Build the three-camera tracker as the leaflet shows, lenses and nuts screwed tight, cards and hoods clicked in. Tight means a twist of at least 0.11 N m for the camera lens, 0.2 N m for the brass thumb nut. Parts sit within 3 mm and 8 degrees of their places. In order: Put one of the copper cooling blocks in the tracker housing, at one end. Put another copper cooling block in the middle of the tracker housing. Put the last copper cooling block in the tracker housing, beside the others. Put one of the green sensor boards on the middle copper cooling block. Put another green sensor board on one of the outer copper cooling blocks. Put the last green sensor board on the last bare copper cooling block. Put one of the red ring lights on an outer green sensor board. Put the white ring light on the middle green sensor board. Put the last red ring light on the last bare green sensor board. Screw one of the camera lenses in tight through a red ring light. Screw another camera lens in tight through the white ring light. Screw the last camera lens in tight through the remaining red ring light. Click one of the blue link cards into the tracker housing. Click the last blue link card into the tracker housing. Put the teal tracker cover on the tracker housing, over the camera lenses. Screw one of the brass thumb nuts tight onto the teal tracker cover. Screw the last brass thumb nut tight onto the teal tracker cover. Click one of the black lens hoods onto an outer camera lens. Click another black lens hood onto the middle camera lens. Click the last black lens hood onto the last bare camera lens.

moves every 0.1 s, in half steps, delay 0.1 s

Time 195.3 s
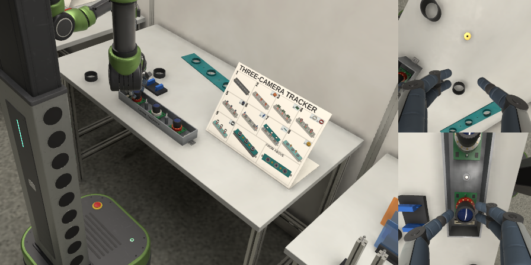C540 R454769632501600500438500421038t500472645i512527646m488527646e456689536 L441741698500600500515500599047t500532645i512468646m488468647e384689613

hold
Rt500503500i500497500m500497500
Rt500504500i500496500m500496500
R500500497500502500500t500504500i500496500m500496500
R500500497500506500500t500504500i500496500m500496500
R500500497500512500500t500504500i500496500m500496500
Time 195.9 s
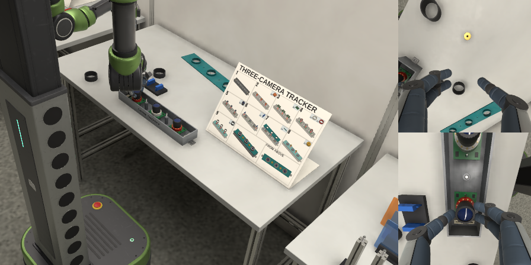C540 R454769632500600500438500421032t500475645i512524646m488524646e456689536 L441741698500600500515500599047t500533645i512468646m488468647e384689613

R499498499500520500500t500499500i500496500m500496500
R500500497500542500500t500502500i500499500m500499500
R500500497500570500500t500506498i500497499m500497499
R500502497500602500500t500511497i500495498m500495498
R500502497500626500500i500494498m500494498
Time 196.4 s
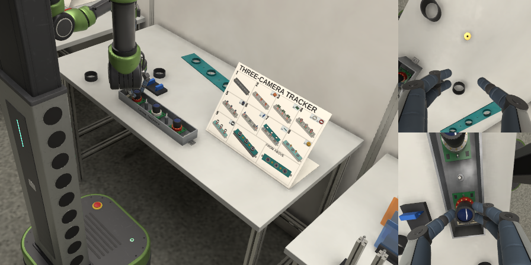C540 R454769632500600500423499437029t500476645i512522647m488522647e455688539 L441741698500600500515500599047t500532645i512468646m488468647e384689613

R500500497499640499500t500510497i500493498m500493498
R500500497499648499500
R499500496499650499500
R499500496499650499500
R499500496497650500500
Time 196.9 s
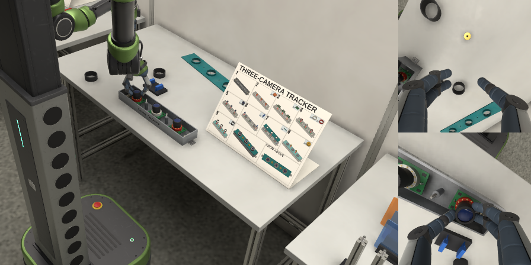C540 R454769632499600501404499528027t500477645i512521646m488521646e452685556 L441741698500600500515500599047t500532645i512468646m488468647e384689613

R499500496497650500500
R499498496496650501500
R499498496497648503500
R497500497497648503500
R499500499499650501500
